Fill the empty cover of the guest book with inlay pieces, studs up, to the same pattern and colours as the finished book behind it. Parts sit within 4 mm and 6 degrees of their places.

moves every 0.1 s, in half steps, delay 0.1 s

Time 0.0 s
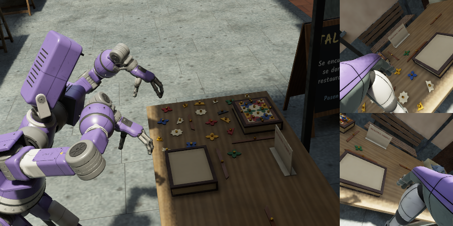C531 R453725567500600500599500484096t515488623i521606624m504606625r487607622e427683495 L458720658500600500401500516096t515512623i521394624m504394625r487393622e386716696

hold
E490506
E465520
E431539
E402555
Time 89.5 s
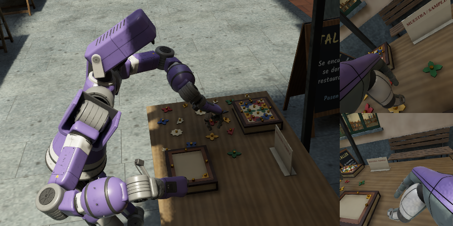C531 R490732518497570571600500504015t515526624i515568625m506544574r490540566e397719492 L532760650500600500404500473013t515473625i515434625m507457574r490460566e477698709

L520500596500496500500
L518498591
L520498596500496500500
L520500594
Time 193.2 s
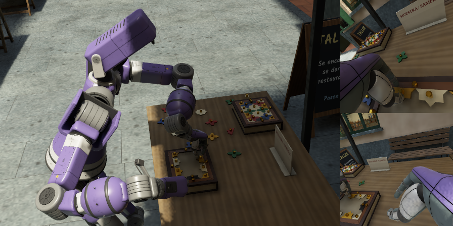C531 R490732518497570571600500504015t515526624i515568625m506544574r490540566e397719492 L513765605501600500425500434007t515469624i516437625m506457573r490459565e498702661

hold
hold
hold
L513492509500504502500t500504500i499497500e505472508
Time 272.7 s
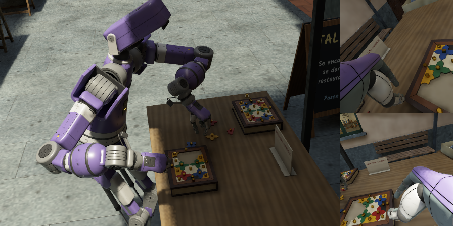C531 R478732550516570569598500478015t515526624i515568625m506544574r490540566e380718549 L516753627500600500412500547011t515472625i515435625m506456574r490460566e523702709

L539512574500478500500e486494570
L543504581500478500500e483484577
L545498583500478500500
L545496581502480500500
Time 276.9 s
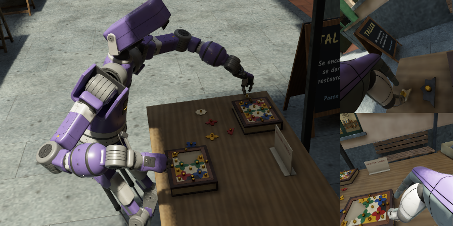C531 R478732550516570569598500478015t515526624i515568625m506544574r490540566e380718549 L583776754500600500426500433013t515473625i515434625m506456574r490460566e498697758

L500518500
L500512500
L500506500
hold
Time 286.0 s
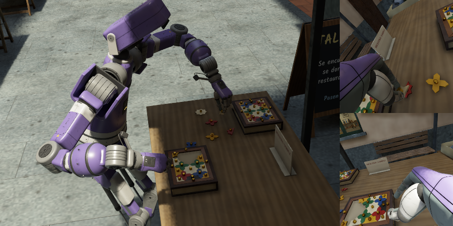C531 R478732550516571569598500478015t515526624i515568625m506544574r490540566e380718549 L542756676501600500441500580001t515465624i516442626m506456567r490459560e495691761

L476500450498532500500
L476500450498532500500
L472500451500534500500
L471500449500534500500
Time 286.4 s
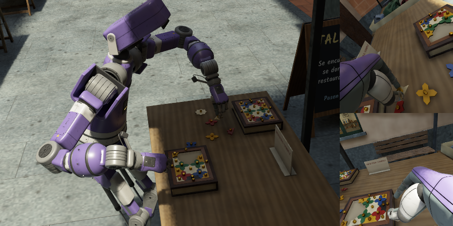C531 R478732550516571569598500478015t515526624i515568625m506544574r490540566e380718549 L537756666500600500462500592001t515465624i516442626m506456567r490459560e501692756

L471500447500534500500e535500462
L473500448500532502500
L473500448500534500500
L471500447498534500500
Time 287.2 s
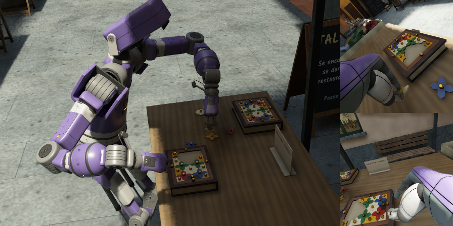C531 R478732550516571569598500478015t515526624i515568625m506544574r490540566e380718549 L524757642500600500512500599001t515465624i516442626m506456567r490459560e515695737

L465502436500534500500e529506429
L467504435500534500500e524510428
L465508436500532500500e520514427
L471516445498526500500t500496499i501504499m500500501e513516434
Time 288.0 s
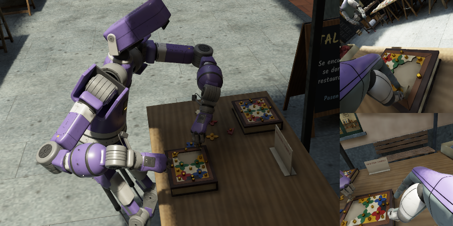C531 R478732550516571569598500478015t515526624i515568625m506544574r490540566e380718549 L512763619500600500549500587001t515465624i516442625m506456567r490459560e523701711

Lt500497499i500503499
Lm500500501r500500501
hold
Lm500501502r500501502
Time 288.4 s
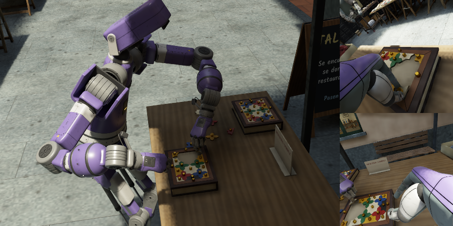C531 R478732550516571569598500478015t515526624i515568625m506544574r490540566e380718549 L511766618500600500550500587002t515465624i516442625m506455566r490458558e522703710

L500500500500502500500
L500502500500504500500
L500504498
L500504498
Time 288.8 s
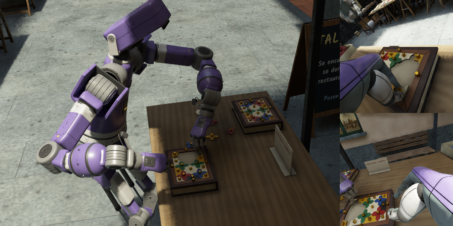C531 R478732550516570569598500478015t515526624i515568625m506544574r490540566e380718549 L511767618500600500551500586001t515465624i516442625m506456568r490459560e522703710

L500504500
L500504500
L500504500
L500504500
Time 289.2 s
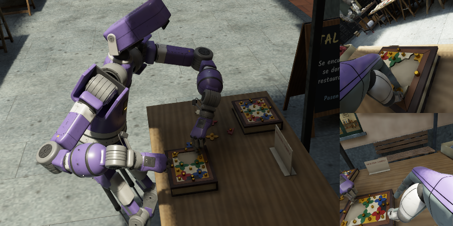C531 R478732550516570569598500478015t515526624i515568625m506544574r490540566e380718549 L511767618500600500551500586001t515465624i516442625m506456568r490459560e522704709

hold
L502502502
L502502502
L500504502
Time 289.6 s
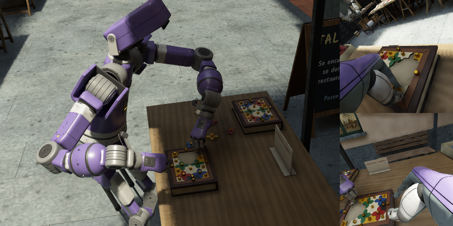C531 R478732550516570569598500478015t515526624i515568625m506544574r490540566e380718549 L511768618500600500551500586001t515465624i516442625m506456568r490459560e522704709

hold
L500502500
hold
hold
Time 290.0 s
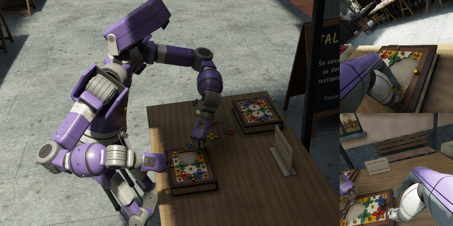C531 R478732550516570569598500478015t515526624i515568625m506544574r490540566e380718549 L511768618500600500551500586001t515465624i516442625m506456568r490459560e522705709

Lt501498500i500503499
Lt500499500i500501500
Lt500501500i500499500
Li500498500
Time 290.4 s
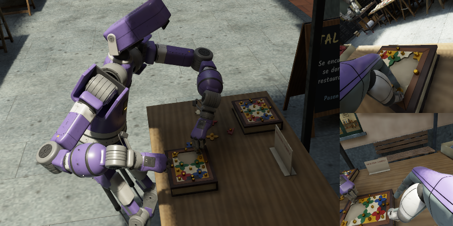C531 R478732550516570569598500478015t515526624i515568625m506544574r490540566e380718549 L511768618500600500551500586002t515466624i516441625m506456568r490459560e522705709

Lt500502500i500498500
hold
Li500498500r500500501
L500498500i499498500m500500502r500501503
L500496500t500501500m500499503r500501504
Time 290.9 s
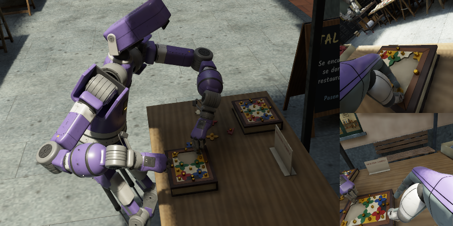C531 R478732550516570569598500478015t515526624i515568625m506544574r490540566e380718549 L511768618500600500551500586005t515468624i516440625m506456568r490459560e522705709

L500492500m500499504r500501504
L500490500i500499500m500500502r500500503
L500488500m500500502
L500484500m500500502
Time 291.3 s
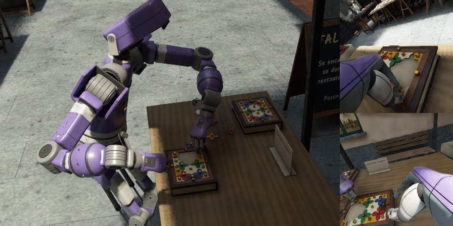C531 R478732550516570569598500478015t515526624i515568625m506544574r490540566e380718549 L511767618500600500551500586007t515468624i515438625m506456572r490460565e522704710

L500482500
L500484500
L500490500m500501501
hold
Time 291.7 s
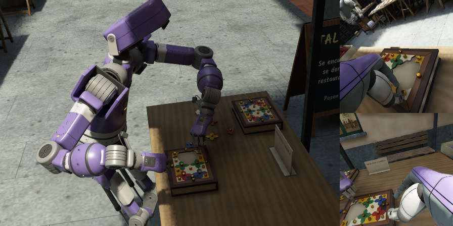C531 R478732550516570569598500478015t515526624i515568625m506544574r490540566e380718549 L511764618500600500551500586007t515468624i515437625m506456573r490460566e523702710

hold
hold
L503490505500494500500t500504500i500496500
L509478515500486500500
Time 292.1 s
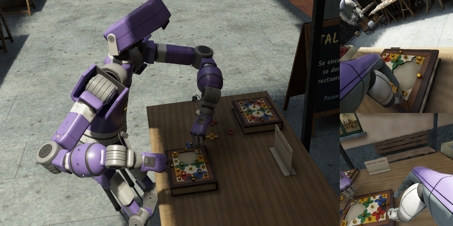C531 R478732550516570569598500478015t515526624i515568625m506544574r490540566e380718549 L512763618500600500551500586007t515469624i515437625m506457574r490460566e523702710

L515470525500478500500
L524468538500472500500e496468550
L531476551500468500500
L539486560500466500500
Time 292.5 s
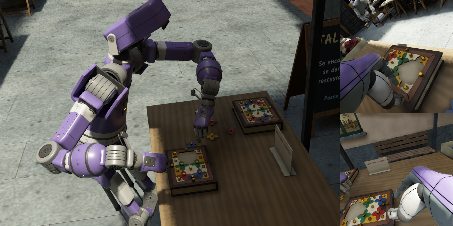C531 R478732550516570569598500478015t515526624i515568625m506544574r490540566e380718549 L516757625500600500535500594012t515472624i516434625m506457574r490460566e522698717

L541496563500464502500
L541498563500466500500
L541500563502466500500
L542498565502464500500
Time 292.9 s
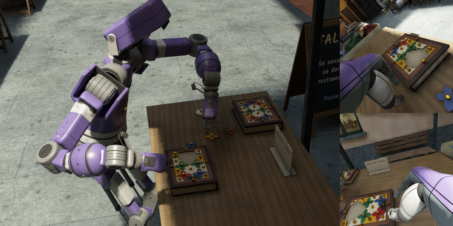C531 R478732550516570569598500478015t515526624i515568625m506544574r490540566e380718549 L524756638500600500510500599012t515472624i516433625m506457574r490460566e518695732

L542498565500464500500e469486557
L542500567500466500500e466486556
L542500567500466500500e465490550
L539500562500466500500
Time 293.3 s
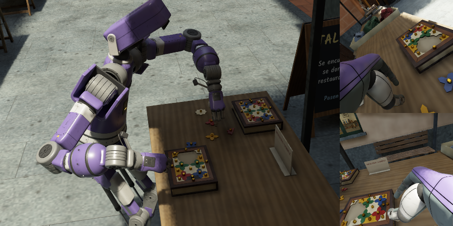C531 R478732550516570569598500478015t515526624i515568625m506544574r490540566e380718549 L533755652500600500484500599012t515472624i516433625m506457574r490460566e511693744

L539500560500466500500
L539500560502464500500
L539500560502464500500
L539502560500464500500
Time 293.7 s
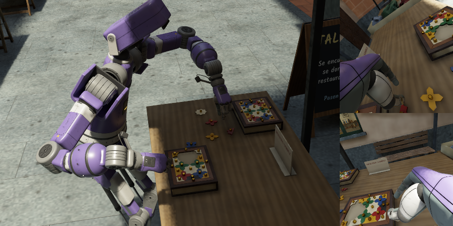C531 R478732550516570569598500478015t515526624i515568625m506544574r490540566e380718549 L541755665500600500459500591012t515472624i516433625m506457574r490460566e504692753

L539500560500464500500
L536500558500466500500
L536500558500466500500
L536500558502466498500
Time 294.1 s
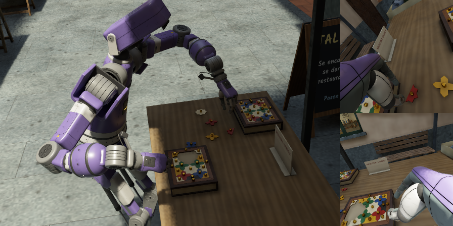C531 R478732550516570569598500478015t515526624i515568625m506544574r490540566e380718549 L549755677499600500437500578012t515472624i516433625m506457574r490460566e498691759

L539500560502464498500
L538500558500466500500
L540500557500466500500
L540500557500464500500
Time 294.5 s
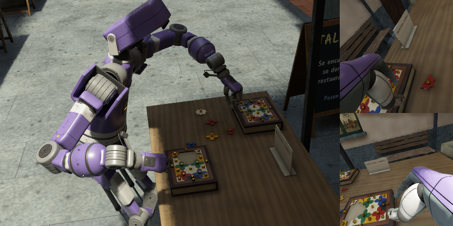C531 R478732550516570569598500478015t515526624i515568625m506544574r490540566e380718549 L557755690500600500419500559012t515472624i516433625m506457574r490460566e494690762

L539500560500464500500e491490506
L537498560502466500500
L539496562502466500500
L536502558500466500500
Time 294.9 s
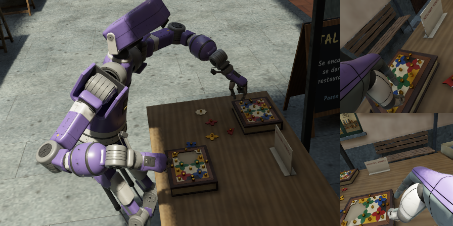C531 R478732550516570569598500478015t515526624i515568625m506544574r490540566e380718549 L566755703500600500407500537012t515472624i516433625m506457574r490460566e492689764

L539502560500464498500
L537508560502464500500
L537518560502464500500
L538526558500464500500
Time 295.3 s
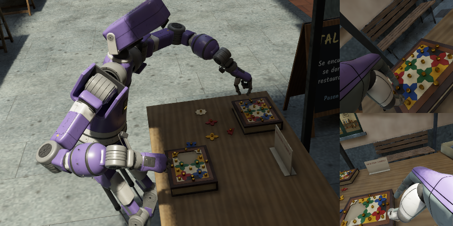C531 R478732550516570569598500478015t515526624i515568625m506544574r490540566e380718549 L573756715500600500401500511012t515472624i516433625m506457574r490460566e491689764

L538528558500466498500
L538528556500466498500
L538528558502466500500e522508485
L538530558502466500500e525508481
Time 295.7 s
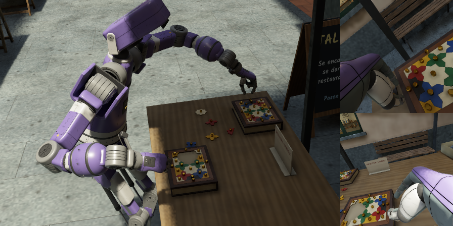C531 R478732550516571569598500478015t515526624i515568625m506544574r490540566e380718549 L581762728500600499401500486012t515472624i516433625m506457574r490460566e494692762

L533530551502470500500
L527530542500476498500
L518536529500482500500
L512524520502488500500
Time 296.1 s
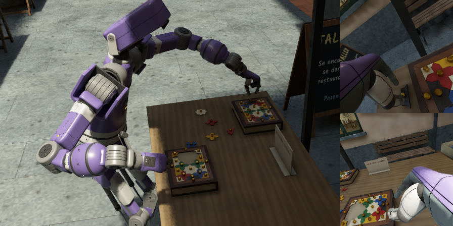C531 R478732550516571569598500478015t515526624i515568625m506544574r490540566e380718549 L588769738500600499406500466012t515472624i516433625m506457574r490460566e499694757

L506514509502494500500
hold
hold
hold
L500500500
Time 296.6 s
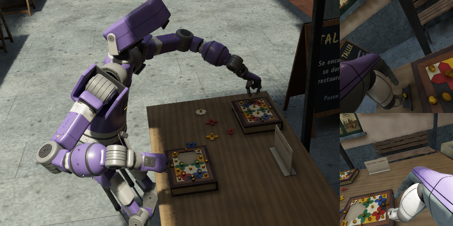C531 R478732550516570569598500478015t515526624i515568625m506544574r490540566e380718549 L589772739500600500407500462012t515472624i516433625m506457574r490460566e500696756

hold
L500506500
L498512500
L498520500
L498526502
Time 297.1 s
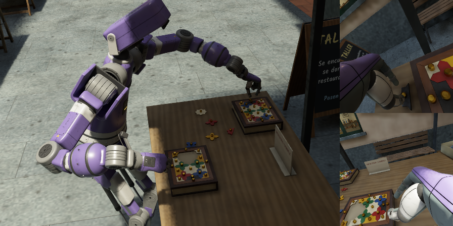C531 R478732550516570569598500478015t515526624i515568625m506544574r490540566e380718549 L589773740500600500407500462012t515472624i516433625m506457574r490460566e501696755

L498526502
L498522500
L500516500
L500512500
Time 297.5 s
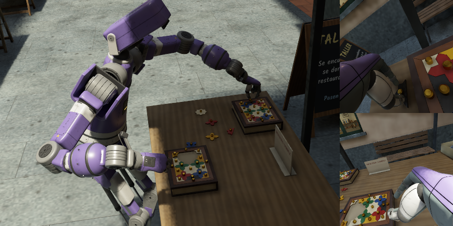C531 R478732550516570569598500478015t515526624i515568625m506544574r490540566e380718549 L589779740500600500407500462012t515472624i516433625m506457574r490460566e501698754

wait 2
L500500500
hold
Lt500498500i499502500
L500502500t500496500i500505500
hold
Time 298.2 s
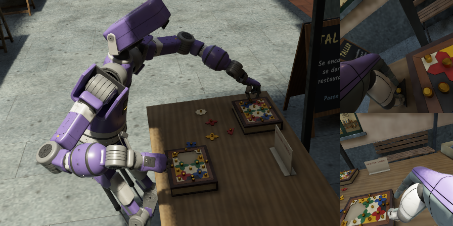C531 R478732550516570569598500478015t515526624i515568625m506544574r490540566e380718549 L589780740500600500407500462011t515472624i515434625m506457574r490460566e501699754

Lt500497500i501505500
L500504498t500497501i501506500
Li500506500
Lt500496500i500506500
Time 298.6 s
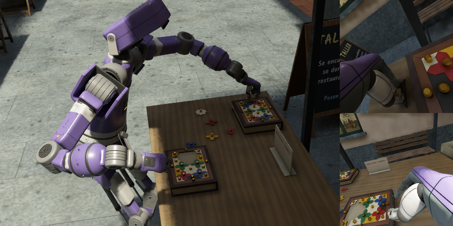C531 R478732550516570569598500478015t515526624i515568625m506544574r490540566e380718549 L589780740500600500407500462005t515468625i516439626m506457574r490460566e501699754

Lt500500499i501507500
Lt501495498i501506498
Lt501491497i502509496m500500497r500500498
L498504500t501490498i502510496r500500497
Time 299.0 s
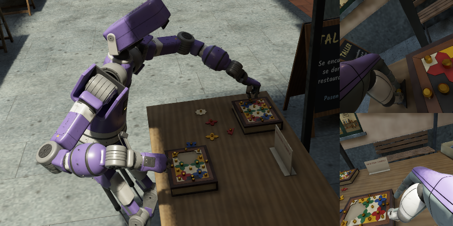C531 R478732550516570569598500478015t515526624i515568625m506544574r490540566e380718549 L589780740501600500407501462002t515467624i516443626m506457574r490460566e501699754

Lt501489498m500500497
L500500500m500500497r500500497
Lm500500497r500500497
Lm500500497
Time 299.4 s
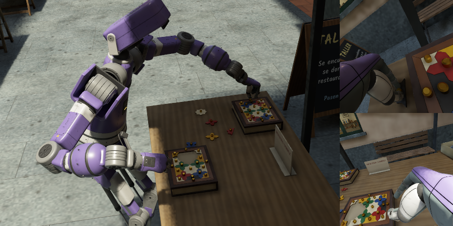C531 R478732550516570569598500478015t515526624i515568625m506544574r490540566e380718549 L589780740500600500407500462000t515465625i516443626m506457570r490460562e501699754

Lt500494498i500507498m500500497r500499497
Lt500496499i500505499m500500497
Lm500499499r500499499
Li501505498
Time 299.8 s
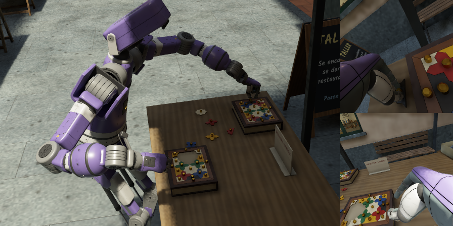C531 R478732550516570569598500478015t515526624i515568625m506544574r490540566e380718549 L589779740500600500407500462001t515466625i516443626m506456566r490459559e501699754

Lm500500501r500500501
L500498500
L498484500
L498464500
L500440500
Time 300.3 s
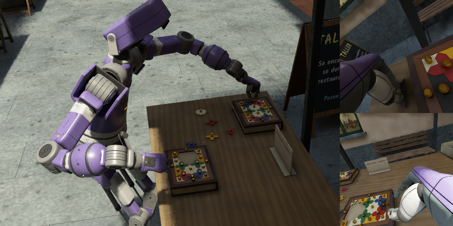C531 R478732550516570569598500478015t515526624i515568625m506544574r490540566e380718549 L589777740500600500407500462001t515466625i516443626m507456567r490459560e501699754

L500426498500502500500
L491428487500514500500
L483442477500524500500
L475458468500530500500
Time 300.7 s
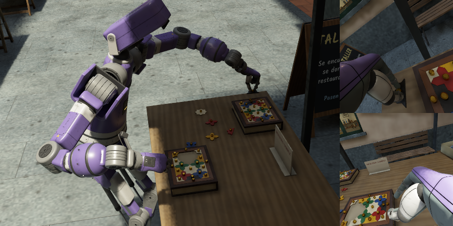C531 R478732550516570569598500478015t515526624i515568625m506544574r490540566e380718549 L587763738501600500405501468001t515466625i516443626m507456567r490459560e498694758

L472472463498532502500
L466484454498534502500e481484516
L463492448498534500500t501494498m500500501r500500501
L461496447500534500500
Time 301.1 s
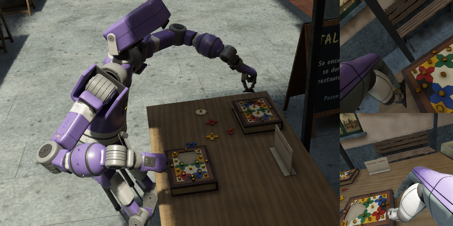C531 R478732550516570569598500478015t515526624i515568625m506544574r490540566e380718549 L581758729500600500400500492001t515466625i516443626m507456567r490459560e493690763

L461498449500534502500
L461498449500534500500
L461498447498534500500
L458498445498534502500
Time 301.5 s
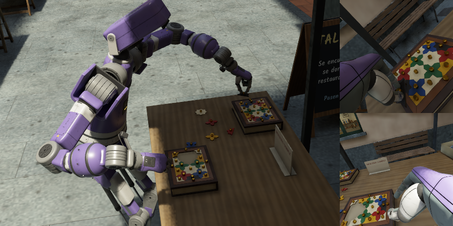C531 R478732550516570569598500478015t515526624i515568625m506544574r490540566e380718549 L573757718501600501401501517001t515465624i516442626m507456568r490459560e490689765

L461496447500534502500
L461496447500534500500
L461496447498534500500
L463498448498534500500
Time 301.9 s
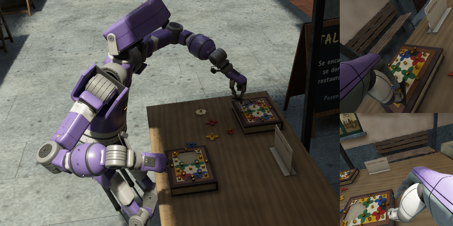C531 R478732550516570569598500478015t515526624i515568625m506544574r490540566e380718549 L564756707500600500409500541001t515465624i516442626m507456568r490459560e488689766

L463498448500534500500
L466498452500532500500
L466498454500534502500
L467500458498534502500
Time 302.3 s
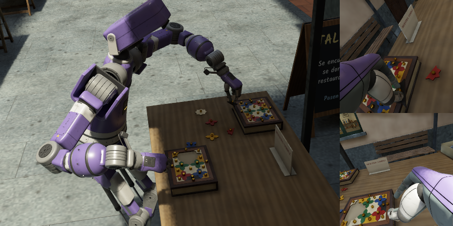C531 R478732550516570569598500478015t515526624i515568625m506544574r490540566e380718549 L556756696501600500421500562001t515465624i516442626m507456568r490459560e489689766

L469500459498534500500e511496494
L467500458500534500500
L467498458500534500500
L467500458500534500500
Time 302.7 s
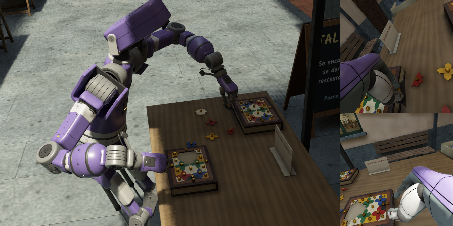C531 R478732550516570569598500478015t515526624i515568625m506544574r490540566e380718549 L550755687500600500439500579001t515465624i516442626m507456568r490459560e491689764

L469502459500534502500
L469502459500534502500
L469500459498534500500
L469500457498534500500
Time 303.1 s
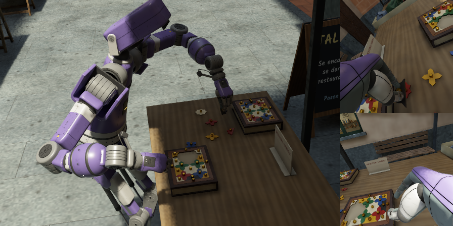C531 R478732550516571569598500478015t515526624i515568625m506544574r490540566e380718549 L543756678500600500461500592001t515465624i516442626m507456568r490459560e495690761

L471500457500534500500
L469500457500534500500
L469500457500534502500
L469500455500534502500e529500472
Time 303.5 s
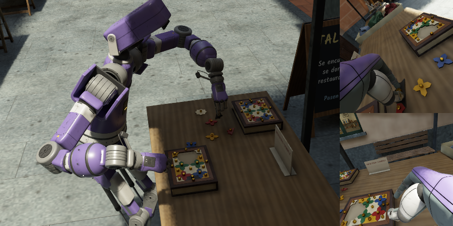C531 R478732550516571569598500478015t515526624i515568625m506544574r490540566e380718549 L536756669500600500485500599001t515465624i516442626m507456568r490459560e500692757

L469502455500534500500
L469500455500534500500
L467502456500534500500
L467498456498534500500
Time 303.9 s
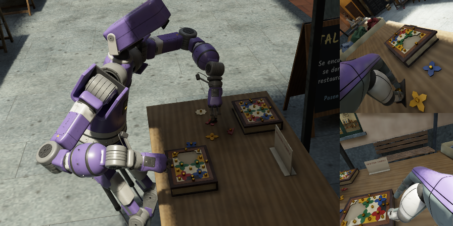C531 R478732550516571569598500478015t515526624i515568625m506544574r490540566e380718549 L529756660500600500511500599001t515465624i516442626m507456568r490459560e506693751

L467500456498534502500
L467500456500534502500
L467500456500532500500e530504455
L467500456500534500500e529502451
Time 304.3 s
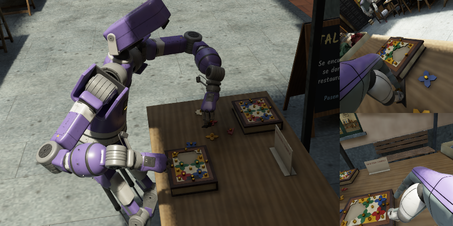C531 R478732550516571569598500478015t515526624i515568625m506544574r490540566e380718549 L522756650500600500535500594001t515465624i516442626m507456568r490459560e512695742

L466502454500534500500e528506447
L463500450500534500500
L461502447500534500500
L460500445500532500500
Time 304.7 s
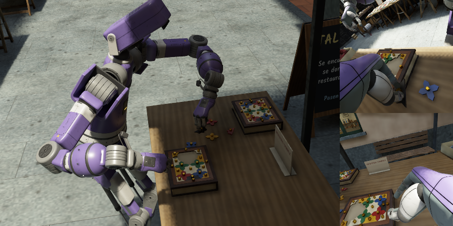C531 R478732550516571569598500478015t515526624i515568625m506544574r490540566e380718549 L515756640500600500557500582001t515465624i516442626m507456568r490459560e518696731

L458502445500532500500
L458504445500534500500
L458504445500534500500e515504423
L458504445500532500500e511504422
